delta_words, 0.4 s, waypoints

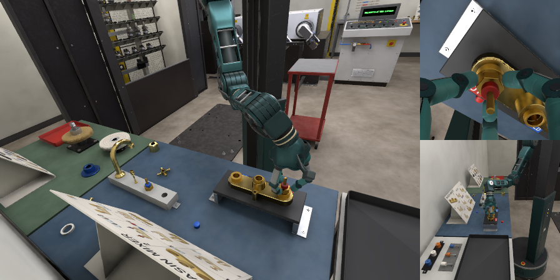R 169 449 424, -1 100 0, -93 -1 37, 32, tips 0 -24 152, 21 12 151, -21 12 151. Base. Camera 568, -6 54 84, 99 10 0

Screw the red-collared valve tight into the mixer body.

R right 0 ccw 27 open 4t500499500i502501501m499500500 B500500500
